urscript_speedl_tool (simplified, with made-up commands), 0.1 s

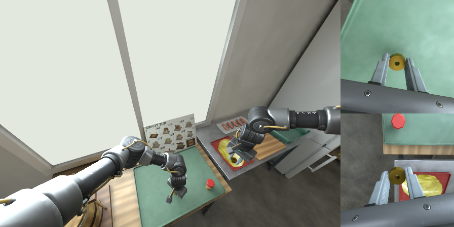R 339 567 322, 0 100 0, -58 0 81, 29. L 37 815 250, 0 100 0, -72 0 70, 29. Base. Camera 863, 0 62 79, 100 0 0

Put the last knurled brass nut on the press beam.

right: speedl(in_tool([0.128, 0.120, 0.009, 0.00, 0.00, -0.30]), a=5)
right: rq_move(254)
left: speedl(in_tool([0.024, 0.192, -0.120, -0.01, -0.01, -0.56]), a=5)
left: rq_move(254)
set_base([0.000, 0.000, 0.00])
